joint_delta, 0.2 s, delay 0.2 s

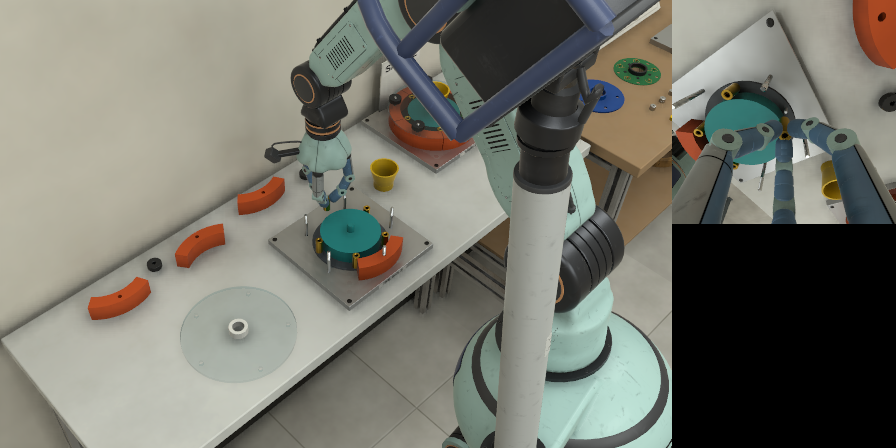R joints 8 25 111 2 39 59, 432 -64 924, -4 1 -100, 36 -93 -2, 8, tips 0 -10 147, 11 6 147, -11 6 147. Torso joints 288. Base. Camera -211 755 1932, 42 -55 -72, -79 -61 1

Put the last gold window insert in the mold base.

R501504501501494498492t500507496i492496496m509494494 B500500500
